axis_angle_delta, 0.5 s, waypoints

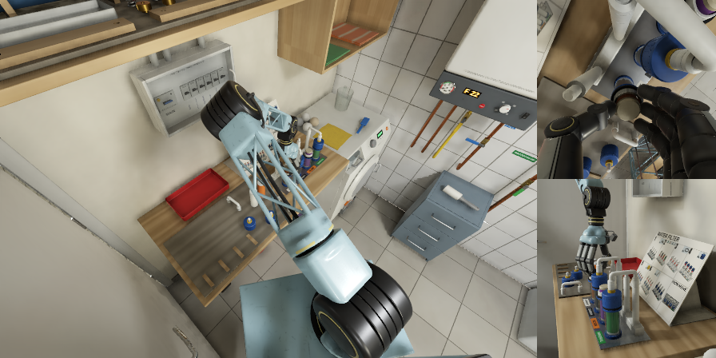R 775 -55 142, -3 -8 -100, -38 -92 9, 34, tips 0 -27 175, 30 24 177, 0 30 179, -30 24 177. Camera 15 189 1045, 61 -12 -78, -19 -98 0

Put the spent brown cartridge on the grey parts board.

position: 0.0 0.0 3.5; gripper: 1.9; thumb: 0.0 0.8 -0.2; index: 0.0 -0.2 0.0; middle: 0.0 -1.1 -0.3; ring: 0.0 -0.3 0.0
